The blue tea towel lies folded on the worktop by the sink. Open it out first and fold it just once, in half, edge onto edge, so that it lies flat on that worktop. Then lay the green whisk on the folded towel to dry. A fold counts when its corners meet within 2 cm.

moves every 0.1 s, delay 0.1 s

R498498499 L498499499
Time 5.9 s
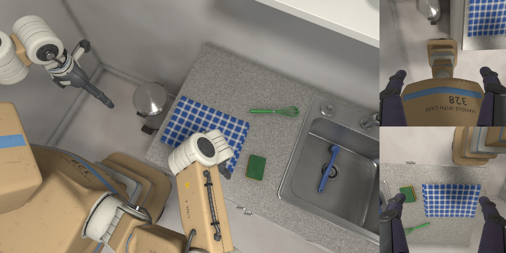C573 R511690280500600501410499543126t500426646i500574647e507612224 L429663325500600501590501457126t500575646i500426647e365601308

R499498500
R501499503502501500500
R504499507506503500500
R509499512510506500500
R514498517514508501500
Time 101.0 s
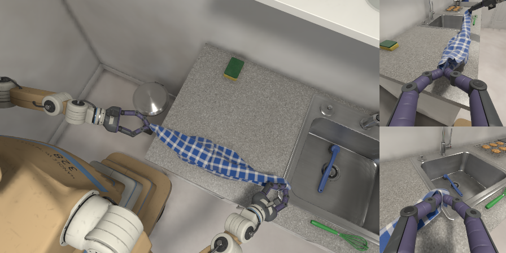C573 R581726263574548547553500415000t500491647i500507648e484696194 L461726321591540494494499400000t500509645i500493645e341700343

R501535508494492508500t500521490i500472484 L503536508500496508500t500485492i500520489
R503536511494491507500t500523488i500468481 L505538510500496508500t500482490i500524486
R505537514494492507500t500526486i500465478 L506538514501495507500t500479489i500528483e517502493
R507538516495492507500t500528483i500462474 L506537516501495507500t500476486i500532479
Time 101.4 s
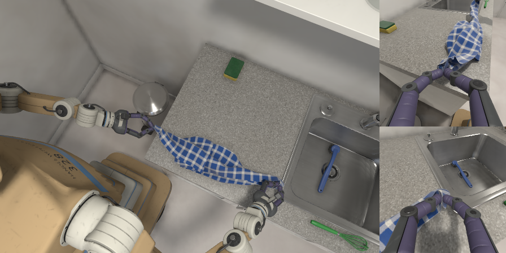C573 R582744268561560551564499423000t500491647i500506648e494694199 L463744326586551500500499400000t500508645i500493645e346702338

R506532516495493507500t500530482i500459471 L506530516501496506500t500474484i500535476
R505522513496495505500 L505521513500497505500t500472482i500538472
R502511507 L502510507
L499502502t500474483i500535475
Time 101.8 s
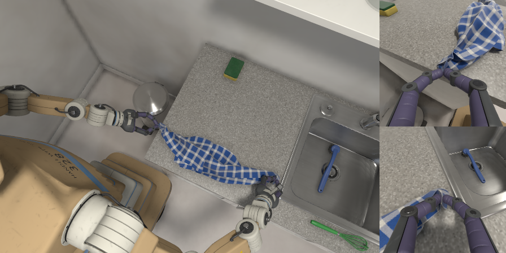C573 R585755274553567552570500428000t500491647i500506648e501694206 L466754332582556504504500400000t500508645i500493645e351702336

Rt500528484i500462475 Lt500479488i500528482
Rt500522488i500470482 Lt500485492i500521489
Rt500517492i500478488 Lt500487494i500518491
hold
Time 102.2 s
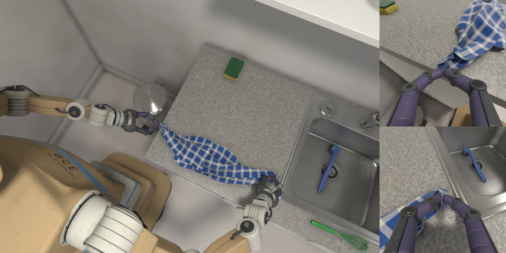C573 R585755274553567552570500428000t500491647i500506648e502694207 L466755332582557504505500400000t500509645i500493645e352702336

hold
R499497500
hold
hold
hold
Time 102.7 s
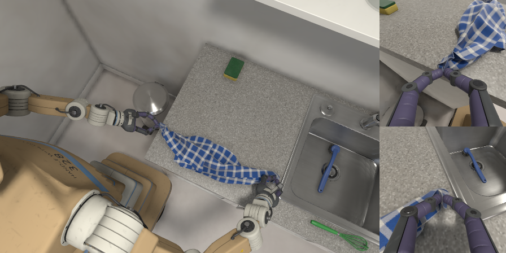C573 R585755274553567552570500428000t500491647i500507648e502694208 L466755332582557504505500400000t500509645i500493645e352702336

R498498489500502500500 L494500492500503500500
R497499478500506500500 L489500482500506500500
R493500465500509500500e485499481 L483501471500510500500e489501503
R490500457499512500500 L479502462500514500500
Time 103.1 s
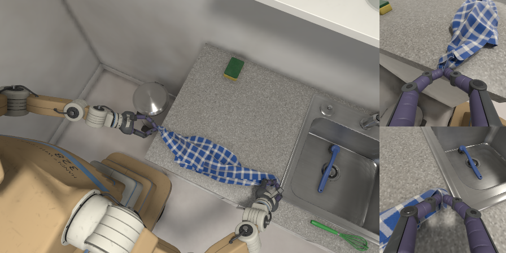C573 R585756268556567549566500425000t500491647i500507648e500694205 L463755327582557499499500400000t500509645i500493645e350702336

R485500453499512500500 L478502458500516500500t500485492i500520489
R482501455500512500500t500519490i500473485 L479502458500516500500t500482490i500524486e492500502
R480500456500512499500t500522489i500470483 L480501459500516499500t500479488i500528483
R480498458500511499500t500524487i500467480 L480501459500516500500t500480489i500527484
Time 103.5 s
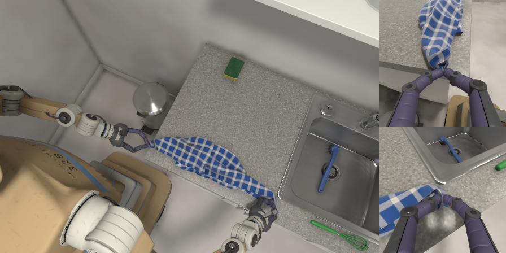C573 R579756249563568538552500415000t500491647i500507648e489694195 L455756309580557481477500403000t500509645i500493645e345703337

R483497465500509500500t500527485i500464476 L483501466499513500500t500485493i500520490
R487498474500507500500t500529483i500461473e483496489 L488500476499510500500i500519490
R500498501500500500500t500530482i500459471 L499498500500500500500t500482490i500523487
L499498500t500484491
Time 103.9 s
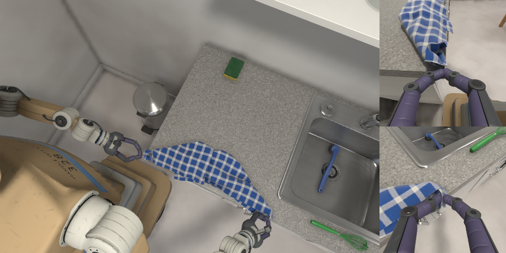C573 R573756236567568531542500409000t500491647i500507648e478693188 L450757300578557472466500406000t500506645i500497643e343703337

hold
R497499500
hold
Rt500529483i500461473 Lt500483491i500522487
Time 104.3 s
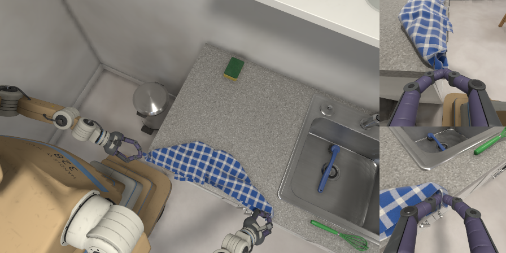C573 R574756239566568532544500410000t500491647i500507648e480693189 L450757300577557472466500406000t500506644i500498643e343703337

Rt500523488i500468481 Lt500480488i500526483
Rt500517492i500476488 Lt500477486i500530479
R503499506i500477488 Lt500474483i500534475
R507499516 Lt500474482i500534474
R510501521
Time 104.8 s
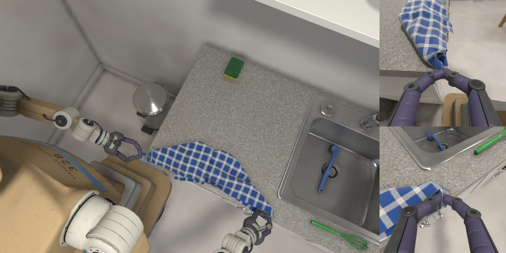C573 R575756239566568532544500410000t500491647i500507648e481694190 L450757300577557472466500406000t500505644i500498643e343703337

R509503520i500477488
R505503513t500511494i500484491
R501500505t500496498i500502497
Rt500481499i500520499 Lt500474483
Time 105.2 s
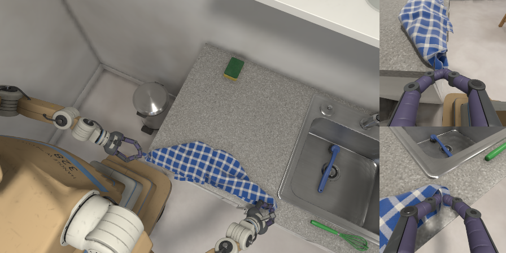C573 R579758247566568532544500410000t500491647i500507648e485696195 L450757300577557472466500406000t500505644i500498643e343703337

Rt500478500i500525500
Rt500482500
Rt500493500i500511500
hold
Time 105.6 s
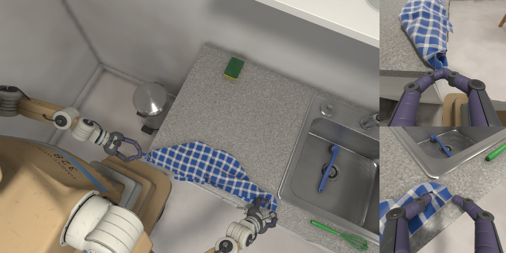C573 R579758247566568532544500410041t500470646i500528647e485697195 L450757300577557472466500406000t500505644i500498643e343703337

hold
hold
hold
R493492495t500498500i500502500
R486485491500499500500t500496500i500503500
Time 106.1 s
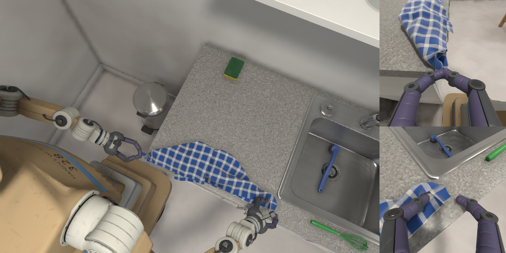C573 R578758247566568532544500410047t500469646i500531647e485697196 L450757300577557472466500406000t500505644i500498643e343703337

R476479493500494499500t500497500
R469475500501489499500
R461474508501485499500
R456475514501482499500
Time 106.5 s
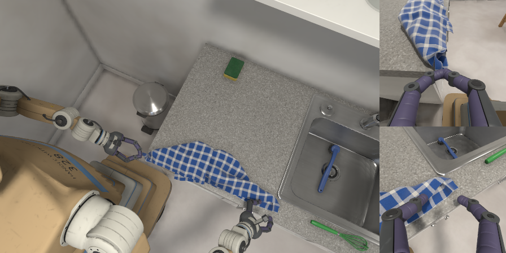C573 R568749246563567539553500415052t500465646i500534647e479693188 L450757300577557472466500406000t500505644i500498643e343703337

R452480517501481498500
R451485519502481498500e483485484
R452491521501483499500
R453495522500485500500t500499500i500501500
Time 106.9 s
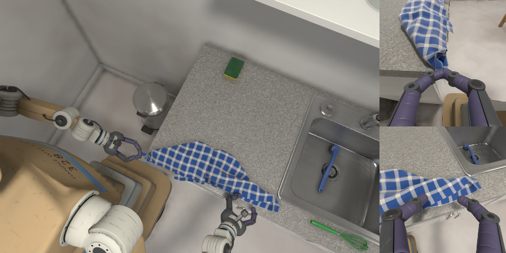C573 R549742254553565555573499431052t500465646i500534647e471686180 L450757300577557472466500406000t500505644i500498643e343703337

R455498522500487501500
R455499523500487501500
R456501523500488501500
R457504523500488501500t500499500i500501500
